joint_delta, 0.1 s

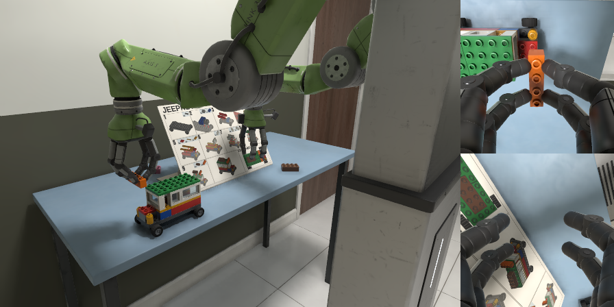R joints 2 -29 57 62 35 -110 -121, 413 -208 103, -1 0 -100, -91 42 0, 54, tips 18 -35 147, 18 35 147, -18 35 147, -18 -35 147. L joints 7 -35 56 78 43 -123 -55, 384 234 150, 1 -1 -100, 1 100 -1, 9, tips 18 11 146, 18 -14 145, -18 -13 146, -18 12 146. Torso joints 833. Base. Camera -232 518 413, 69 -66 -31, -69 -72 0

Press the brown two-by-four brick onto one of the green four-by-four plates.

R552502486502488518474501t500501500i500500500m500501500r500500500 L480494501502498505517491t500479488i500532481m500532482r500470483 B500500500
